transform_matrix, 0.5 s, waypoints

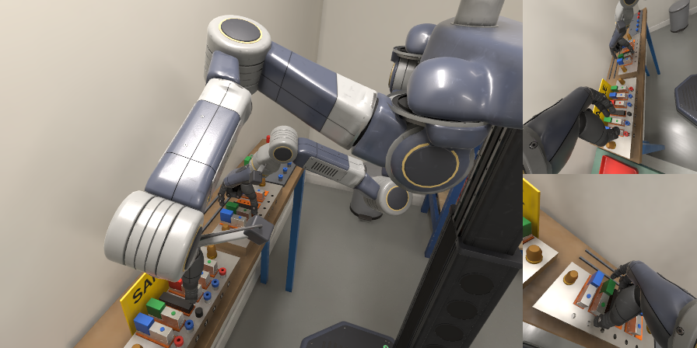R 454 46 57, 1 -2 -100, 100 0 1, 57, tips 15 -2 125, 15 96 125, 6 43 71, -10 41 61, -22 40 56. L 368 396 179, 0 0 -100, -57 82 0, 27, tips 15 -26 124, 24 -67 125, 6 -67 125, -10 -40 66, -21 -39 59. Base. Camera 156 661 581, 30 -80 -52, -93 -36 2
right matrix: 0.001 1.000 0.011 0.454 1.000 -0.001 -0.021 0.046 -0.021 0.011 -1.000 0.057; gripper: 0.057; thumb: 0.015 -0.002 0.125; index: 0.015 0.096 0.125; middle: 0.006 0.043 0.071; ring: -0.010 0.041 0.061; little: -0.022 0.040 0.056
left matrix: -0.819 -0.574 -0.002 0.368 -0.574 0.819 -0.004 0.396 0.004 -0.002 -1.000 0.179; gripper: 0.027; thumb: 0.015 -0.026 0.124; index: 0.024 -0.067 0.125; middle: 0.006 -0.067 0.125; ring: -0.010 -0.040 0.066; little: -0.021 -0.039 0.059
base: 0.000 0.000 0.000

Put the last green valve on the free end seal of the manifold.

right matrix: -0.371 0.928 0.030 0.472 0.927 0.372 -0.046 -0.038 -0.054 0.011 -0.998 0.075; gripper: 0.058; thumb: 0.015 -0.003 0.125; index: 0.015 0.097 0.125; middle: 0.006 0.044 0.075; ring: -0.010 0.041 0.065; little: -0.022 0.040 0.058
left matrix: -0.822 -0.570 0.000 0.369 -0.570 0.822 -0.004 0.396 0.002 -0.004 -1.000 0.179; ring: -0.010 -0.040 0.065
